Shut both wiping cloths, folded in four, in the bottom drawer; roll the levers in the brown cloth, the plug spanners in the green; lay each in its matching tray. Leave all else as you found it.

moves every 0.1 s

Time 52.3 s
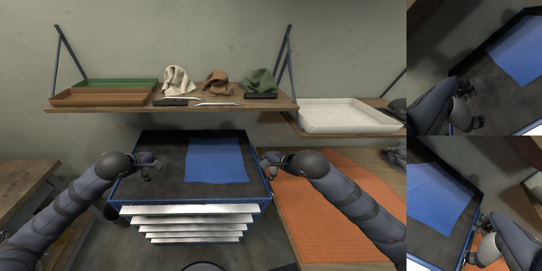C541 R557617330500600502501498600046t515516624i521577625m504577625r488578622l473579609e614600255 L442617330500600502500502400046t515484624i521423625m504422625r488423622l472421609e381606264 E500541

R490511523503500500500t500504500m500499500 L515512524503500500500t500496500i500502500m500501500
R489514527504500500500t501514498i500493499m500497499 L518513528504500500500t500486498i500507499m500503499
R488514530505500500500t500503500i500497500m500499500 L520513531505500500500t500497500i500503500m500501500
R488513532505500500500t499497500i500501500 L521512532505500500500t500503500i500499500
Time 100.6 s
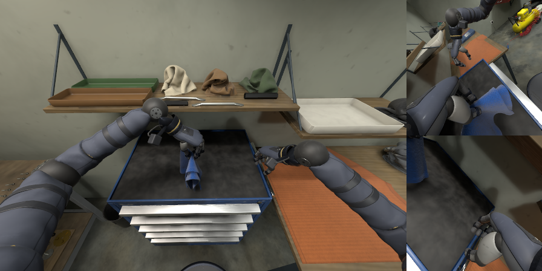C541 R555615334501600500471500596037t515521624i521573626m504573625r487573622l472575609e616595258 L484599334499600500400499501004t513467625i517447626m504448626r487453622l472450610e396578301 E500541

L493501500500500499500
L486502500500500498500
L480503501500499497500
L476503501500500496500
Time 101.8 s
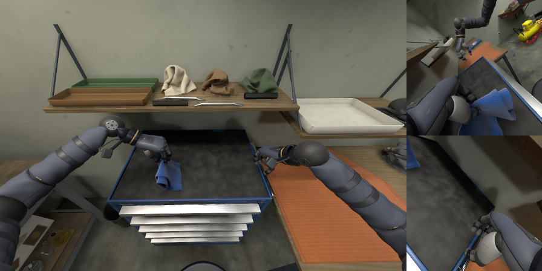C541 R555615334501600500471500596037t515521624i521573626m504573625r487573622l472575609e616595258 L452610336521598500402521500004t513466625i517447626m504447626r487453622l472450610e374583278 E500541

L473519502500500493500
L472520503500500493500
L472520503500500493500
L472520502500500493500
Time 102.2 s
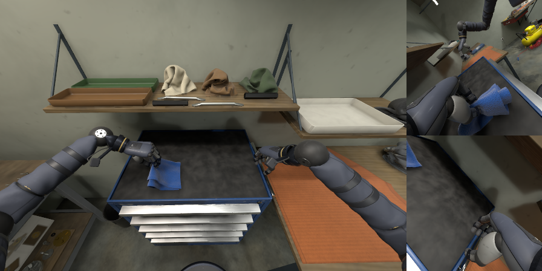C541 R555615334501600500471500596037t515521624i521573626m504573625r487573622l472575609e616595258 L441618338531595500405531500004t513466625i517447626m504447627r487453622l472450610e371586271 E500541

L472519501500500493500
L471517501500500492500
L470517500500500492500
L470518500500500492500
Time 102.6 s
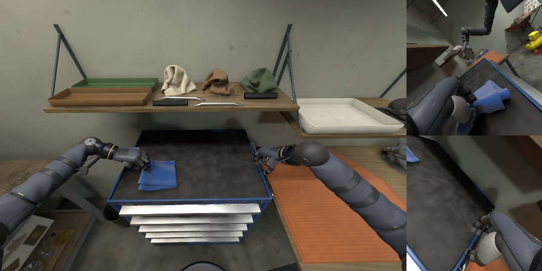C541 R555615334501600500471500596037t515521624i521573626m504573625r487573622l472575609e616595258 L428626338543590500410543500004t513466625i517446626m504447627r487453622l472450610e370588266 E500541

L470517500500500492500
L470515500500500492500e502504500
L471513500500500493500e502502502
L474511499499500494500
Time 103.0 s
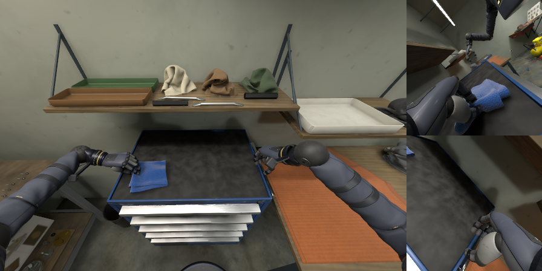C541 R555615334501600500471500596037t515521624i521573626m504573625r487573622l472575609e616595258 L416632338553585500415553500004t513466625i517446626m504447627r487453622l472450610e371591265 E500541

L480508499499500495500
L485505499500500497500
L492502499
hold
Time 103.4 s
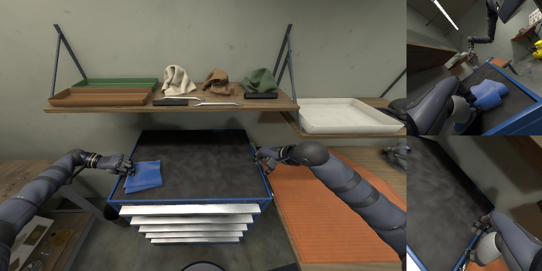C541 R555615334501600500471500596037t515521624i521573626m504573625r487573622l472575609e616595258 L411633338556583500417556500004t513466625i517446626m504447627r487453622l472450610e372592266 E500541

L500500500500501500500
hold
hold
Lt504475491
Lt503483494i504510496m500503497r500494500l499495500
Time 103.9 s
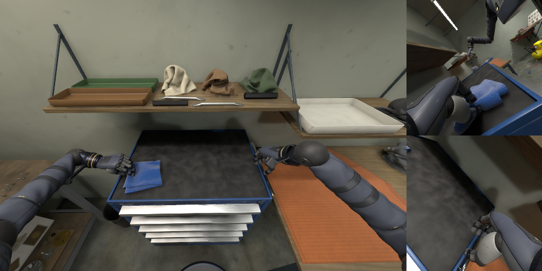C541 R555615334501600500471500596037t515521624i521573626m504573625r487573622l472575609e616595258 L411634338556583500417556501004t514466625i517446626m504447627r487453622l472450610e372592266 E500541

Lt502499498i503497499m500491499r499483502l499487501
Lt501510500i503491499m500485499r500481501l500481500
Lt500512500i501485500m500486499r500482500
Lt500512500i501485498r501490499l501494499
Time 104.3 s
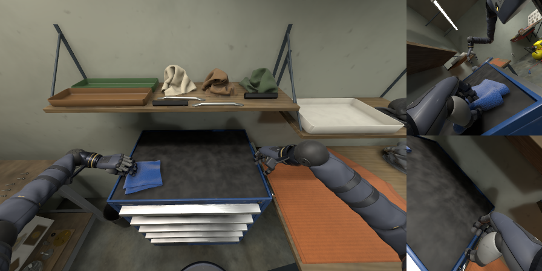C541 R555615334501600500471500596037t515521624i521573626m504573625r487573622l472575609e616595258 L411634338556583500417556500023t515473624i521437626m504433626r487434623l472433610e372592266 E500541

Lt500505500i500492499m500497500r501496499l501495499
Lt500501500i500499500
Lt500498500r500500499
hold
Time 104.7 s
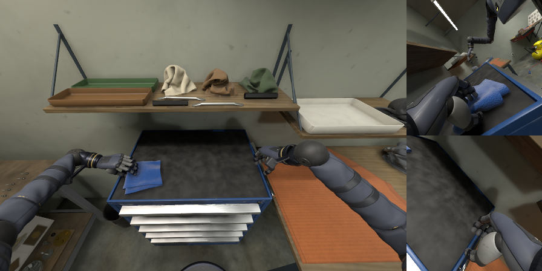C541 R555615334501600500471500596037t515521624i521573626m504573625r487573622l472575609e616595258 L411634338556583500417556500032t515477624i521430626m504430626r488430622l473428609e372592266 E500541

Lt500499500
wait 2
L493499500500499501500
L486497501500499502500
L482493501500499504500
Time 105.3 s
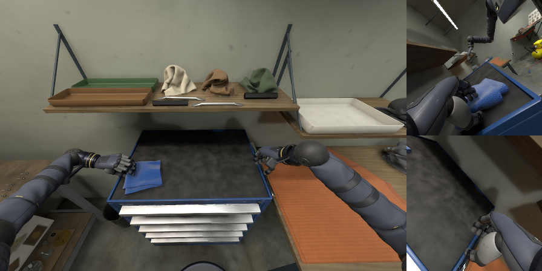C541 R555615334501600500471500596037t515521624i521573626m504573625r487573622l472575609e616595258 L408633338555583500417555500032t515476624i521430626m504430626r487429621l473428609e372591266 E500541

L482491501499497505500
L486489499499493505500
L491488496499489505500
L494487494499488505500
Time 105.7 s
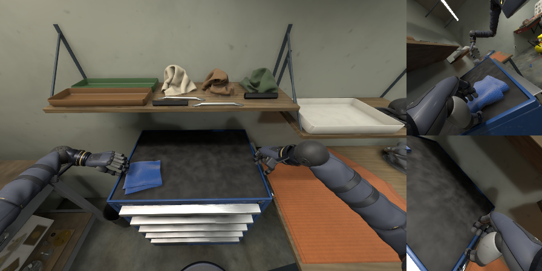C541 R555615334501600500471500596037t515521624i521573626m504573625r487573622l472575609e616595258 L402629337549587504413549491032t515476624i521430626m504430626r487429621l473428609e367586261 E500541

L496487494499488505500
L498487495500488504500
L499487495500488504500
L499486495499488504500e486470479
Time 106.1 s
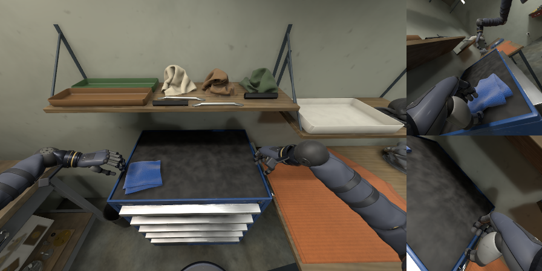C541 R555615334501600500471500596037t515521624i521573626m504573625r487573622l472575609e616595258 L400623336541591511413542474032t515476624i521430626m504430626r487429621l473428609e361578250 E500541

L500486494498488505500e488468481
L501486495498488504500
L502486496498488503500
L503486496498488503500
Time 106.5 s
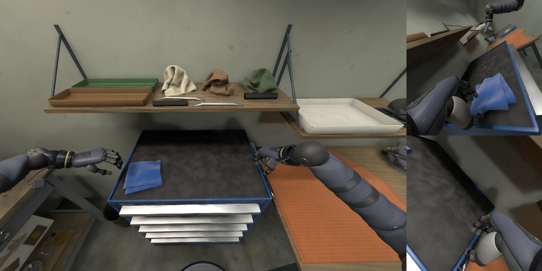C541 R555616334501600500471500596037t515521624i521573626m504573625r487573622l472575609e616595258 L400618334533593515417536458032t515476624i521430626m504430626r487429621l473428609e356565243 E500541

L506485496498488503500
L508484496498488503500
L509484496497488503500
L509484497497487503500
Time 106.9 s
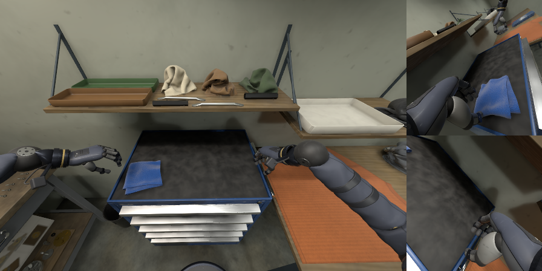C541 R555616334501600500471500596037t515521624i521573626m504573625r487573622l472575609e616595258 L403611332525595517424530442032t515476624i521430626m504430626r487429621l473428609e355550239 E500541

L510484497498487503500
L512482496498488504500
L514481496497488504500
L514483497497489503500
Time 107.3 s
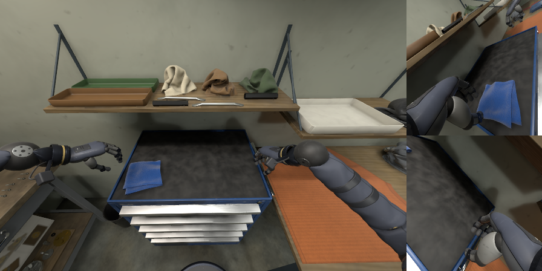C541 R555615334501600500471500596037t515521624i521573626m504573625r487573622l472575609e616595258 L407604331516597517435523427032t515476624i521430626m504430626r487429621l473428609e357535237 E500541

L514485498498490502500
L511488498499492502500
L509491498499494501500
L505495499
